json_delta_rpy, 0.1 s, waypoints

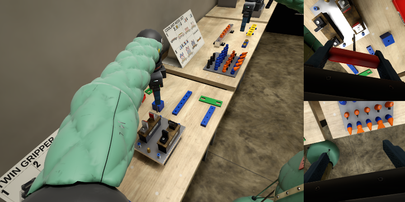R 513 -671 318, 0 0 -100, 0 -100 0, 110. L 681 5 286, 1 0 -100, 70 -72 1, 83. Base. Camera 376 408 738, 45 -56 -70, -83 -54 -11

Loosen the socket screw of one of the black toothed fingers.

{"right": {"position": {"x": -0.3, "y": -0.1, "z": -0.1}, "rotation": {"roll": -0.1, "pitch": -0.1, "yaw": 0.0}}, "left": {"position": {"x": -47.1, "y": -1.9, "z": 5.0}, "rotation": {"roll": 0.2, "pitch": 0.3, "yaw": -13.5}, "grip": 0.55}, "base": {"forward": 0.0, "left": -0.1, "turn_left": 0.0}}
